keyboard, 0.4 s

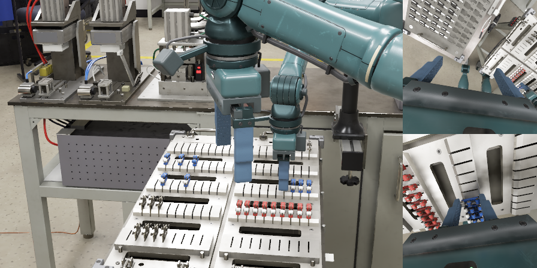R 168 595 1224, 0 100 0, 16 0 99, 39. L 33 314 730, 0 100 0, -16 0 99, 110. Base. Camera 1432, -1 37 93, 100 2 0

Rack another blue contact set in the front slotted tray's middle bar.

R> a1 f4 z11
